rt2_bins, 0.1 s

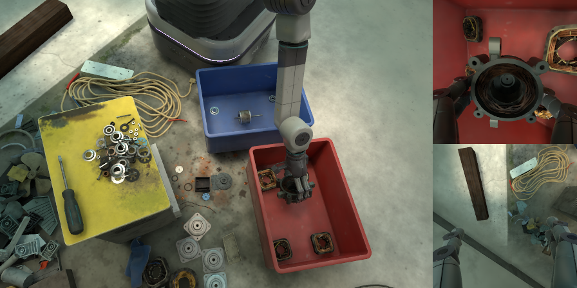R 692 -392 652, 0 0 -100, 0 100 0, 126, tips 0 -75 146, 12 74 147, -12 74 147. L 460 695 113, 28 43 -86, -53 -68 -51, 84, tips 0 54 145, 12 -47 147, -12 -46 147. Camera 850 593 1037, -36 -21 -91, -59 81 4

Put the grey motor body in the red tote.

0 128 128 128 128 128 128 0 128 128 128 128 128 128 128 128 128 128 129 126 128 128 128 116 128 133 130 128 124 129 128 125 129
